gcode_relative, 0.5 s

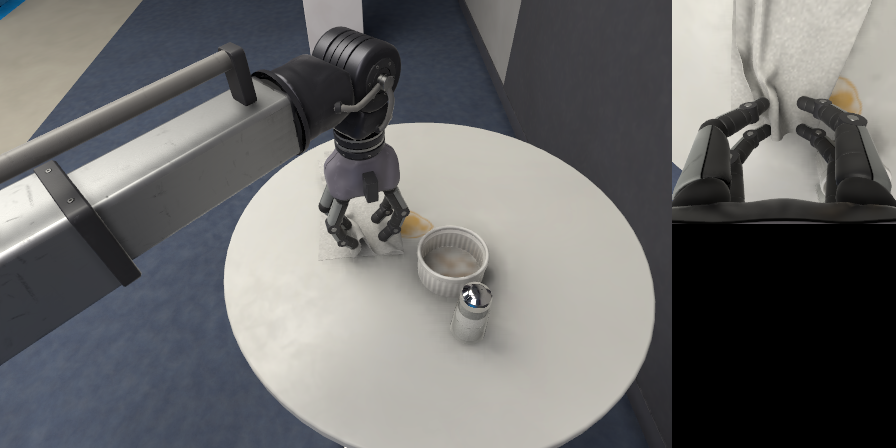R 617 558 25, -1 0 -100, 97 24 -1, 29, tips 18 -23 146, 18 22 146, -18 22 146, -18 -23 147. Camera 629 147 492, -9 67 -74, 99 2 -10

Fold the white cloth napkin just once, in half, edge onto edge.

G91 G1 X0.0 Y0.0 Z-9.9 A0.0 B0.0 C0.0 S29.2
